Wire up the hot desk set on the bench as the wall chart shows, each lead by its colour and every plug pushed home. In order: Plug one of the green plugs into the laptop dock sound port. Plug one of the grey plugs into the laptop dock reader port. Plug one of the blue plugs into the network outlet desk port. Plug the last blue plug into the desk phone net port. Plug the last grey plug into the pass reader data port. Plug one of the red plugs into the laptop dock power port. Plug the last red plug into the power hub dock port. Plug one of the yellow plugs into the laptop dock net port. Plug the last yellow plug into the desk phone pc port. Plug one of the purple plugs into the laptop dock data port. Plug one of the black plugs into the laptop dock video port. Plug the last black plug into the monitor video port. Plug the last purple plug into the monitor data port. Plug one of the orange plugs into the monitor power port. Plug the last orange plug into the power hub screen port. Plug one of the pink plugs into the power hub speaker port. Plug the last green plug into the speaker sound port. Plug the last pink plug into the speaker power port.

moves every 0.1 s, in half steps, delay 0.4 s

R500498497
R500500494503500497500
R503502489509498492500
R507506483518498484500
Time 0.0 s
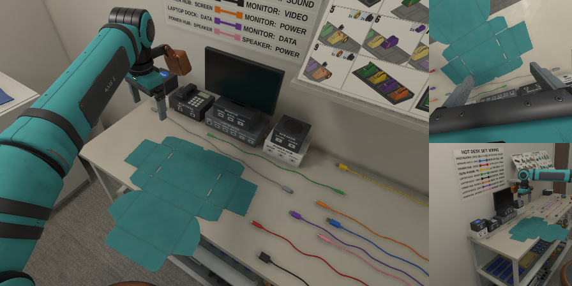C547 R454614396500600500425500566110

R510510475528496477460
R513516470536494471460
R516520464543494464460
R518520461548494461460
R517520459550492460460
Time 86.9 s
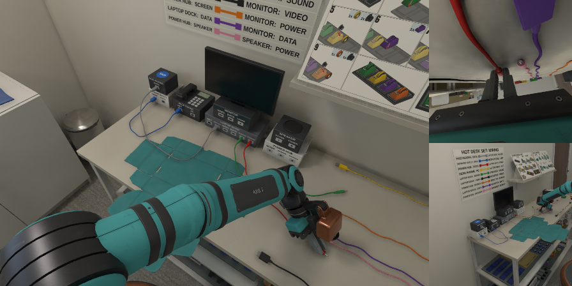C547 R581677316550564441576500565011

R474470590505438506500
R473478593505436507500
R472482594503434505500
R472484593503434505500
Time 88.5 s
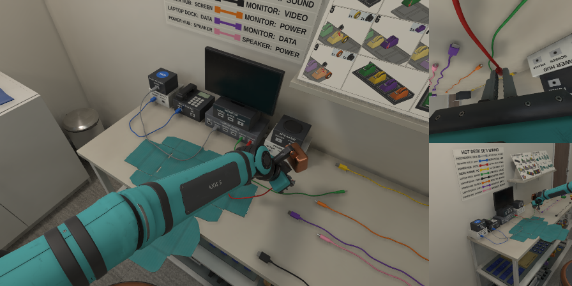C547 R565665368566571524465501594011

R461512587511452493500
R466516578510460493500
R481524566509470495500
R493532552506480495500
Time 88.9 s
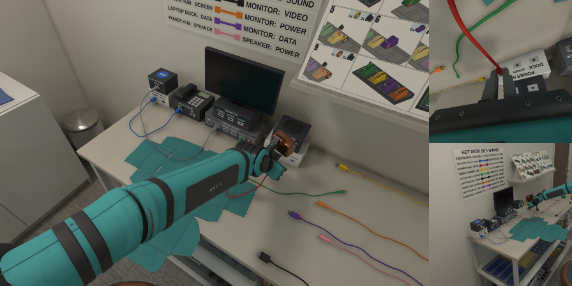C547 R558666385555570546436501577011

R505534536
R506530523
R505516511
hold
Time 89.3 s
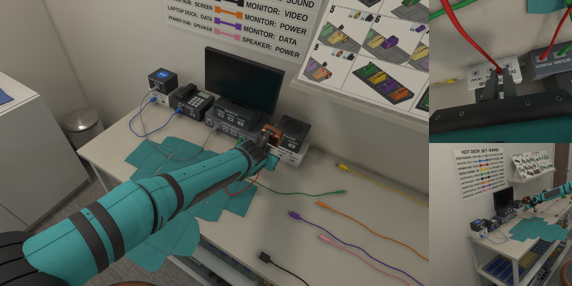C547 R553668398545565561419501559011

hold
hold
hold
R501498502
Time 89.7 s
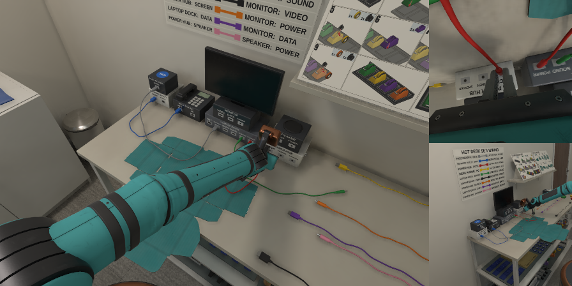C547 R554674403543564564417501556011

R502498506499498503500
R504498509
R505496511
R508496512
R508496512
R508498512
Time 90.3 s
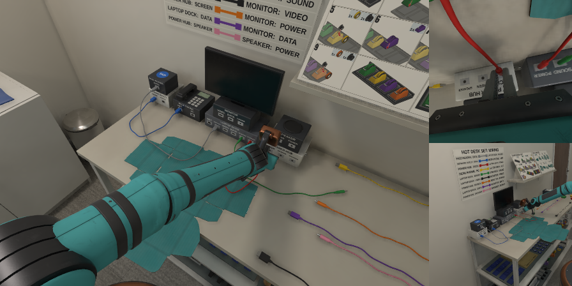C547 R554674404543564564417500555011

R507498514
R507498514
R507498514
R507498514
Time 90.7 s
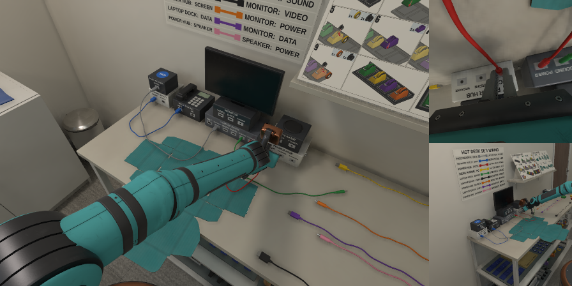C547 R556674406542565564416500555011

R508498512
R508496512
R510496515
R500498500502500499500
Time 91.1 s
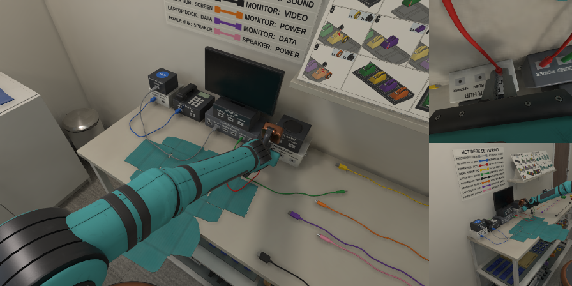C547 R557674407542565564416500555011

R497498499
hold
hold
hold
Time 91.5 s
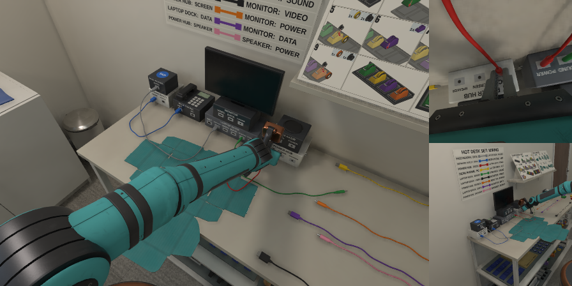C547 R557674407541566563416499555011

hold
R497496499502500499514
R497496499502500499508
hold
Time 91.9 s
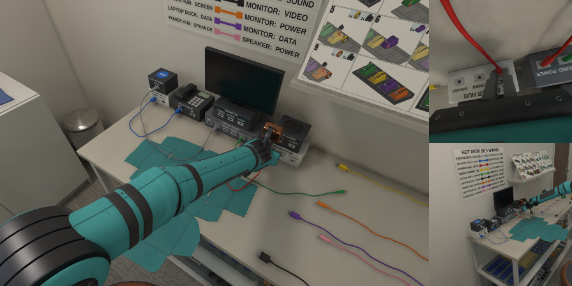C547 R557674408542565564416500555011

hold
R498492497
R493478490
R492462477500498500500
R501446461498490501500
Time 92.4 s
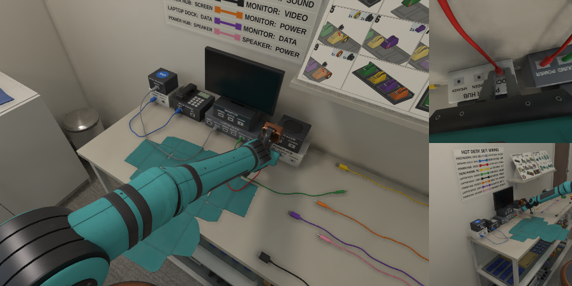C547 R557674408542564564416500555019

R520442446497480502500
R553448435495464503500
R581458428497452502500
R603470430496442502500
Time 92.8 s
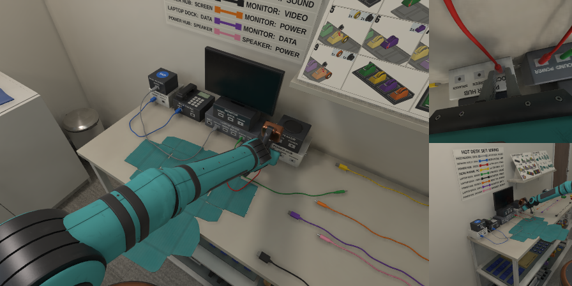C547 R556672407542564564416500555019

R616476436498440501507
R623484445500438500500
R631492455502438499500
R636498466502438500500
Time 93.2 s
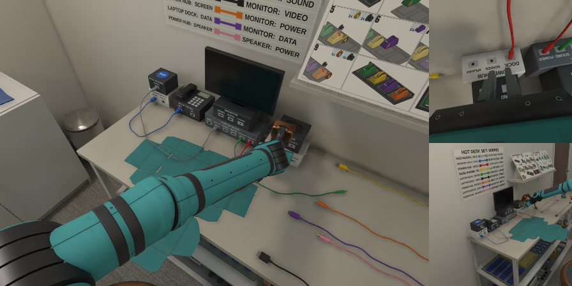C547 R562664397531567568409500541019

R642504474502440500500
R644510480502440500500
R644514484504440500500
R640516489504442501500
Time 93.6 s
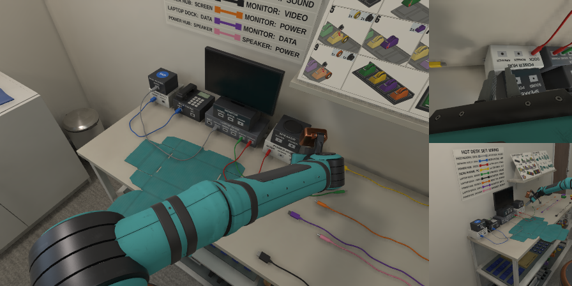C547 R584661387503567574400500504019

R634518493504444501500
R625520493504448501500
R615520496504452502500
R596518494502462501500
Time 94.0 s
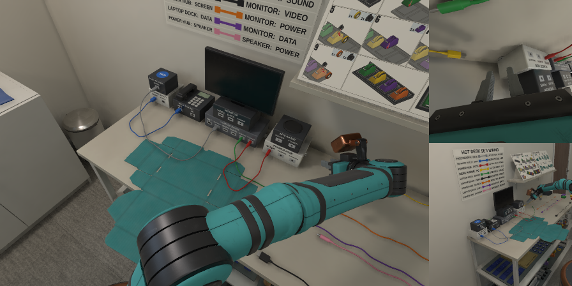C547 R608662384478566572404500471026

R572514497502470501500
R542506500
hold
hold
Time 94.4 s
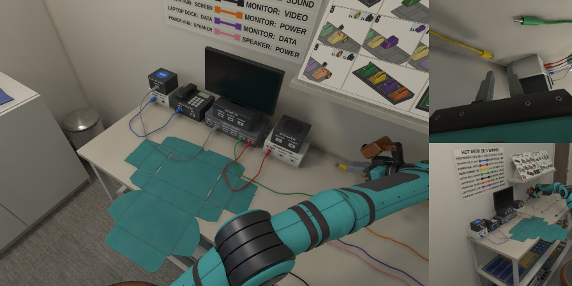C547 R626665383460564565415500448026

hold
hold
hold
R499498502
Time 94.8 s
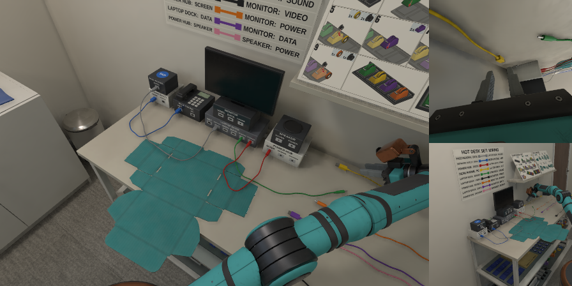C547 R636667382451564560423500437026

R490504510500496500518
R475514521500488500500
R458528538500482500500
R446542551500476500500
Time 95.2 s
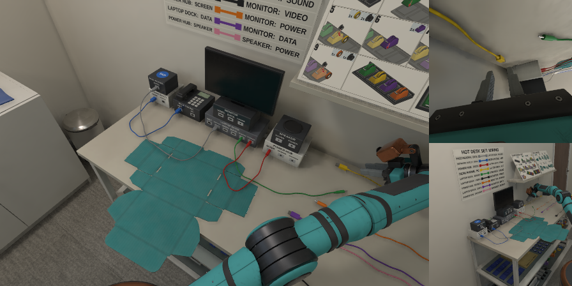C547 R636667382451564560422500437026

R446548551500478500500
R457546539500484500500
R470536524
R481524512
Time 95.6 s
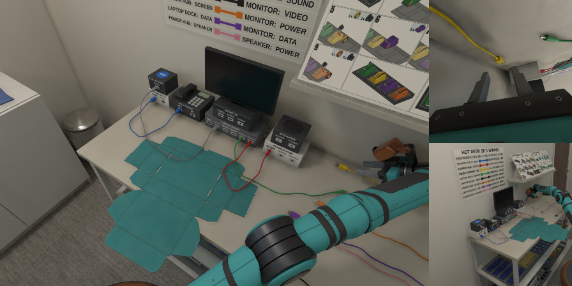C547 R633669385449563558426500433044

R488514505
hold
hold
hold
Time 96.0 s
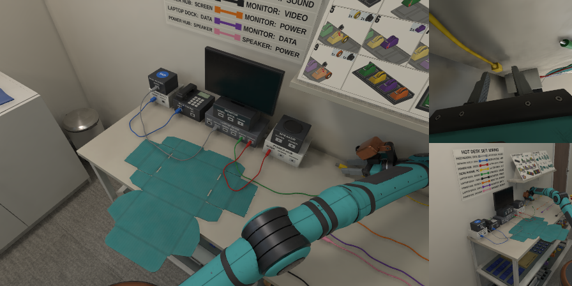C547 R626677392443563552433500426044

hold
R497496500499500499460
R497496500499500499460
R497496500500500500460
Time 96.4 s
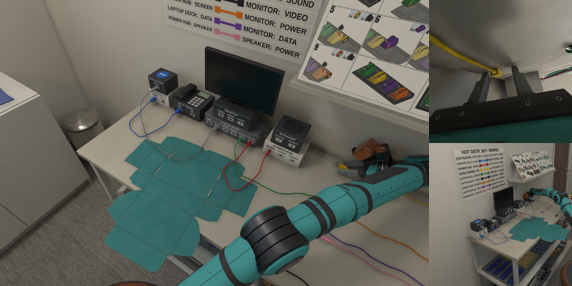C547 R625680393443563552433500426044

R497498500500500500480
hold
hold
R496488496
R491472490
